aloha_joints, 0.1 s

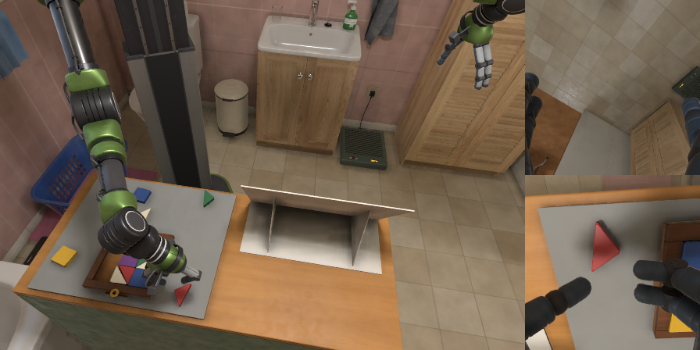R joints -2 37 49 37 -67 111, 712 -135 78, 0 0 -100, -47 -88 0, 35, tips 0 -26 129, 12 25 131, -12 25 131. L joints 45 90 0 -29 -110 -48, 546 753 415, 10 11 -99, -99 0 -10, 126, tips 0 75 145, 12 -74 147, -12 -74 147. Torso joints 781. Base. Camera 1108 -76 897, -60 26 -75, 36 93 3
[0.783, 1.574, 0.002, -0.504, -1.920, -0.834, 1.00, 0.000, 0.075, 0.145, 0.012, -0.074, 0.147, -0.012, -0.074, 0.147, -0.038, 0.649, 0.847, 0.643, -1.177, 1.938, 0.27, 0.000, -0.026, 0.129, 0.012, 0.025, 0.131, -0.012, 0.025, 0.131, 0.781, 0.000, 0.000, 0.000]

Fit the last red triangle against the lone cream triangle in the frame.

[0.782, 1.574, 0.003, -0.504, -1.920, -0.834, 1.00, 0.000, 0.075, 0.145, 0.012, -0.074, 0.147, -0.012, -0.074, 0.147, -0.057, 0.650, 0.845, 0.574, -1.063, 2.128, 0.27, 0.000, -0.026, 0.129, 0.012, 0.025, 0.131, -0.012, 0.025, 0.131, 0.781, 0.000, 0.000, 0.001]
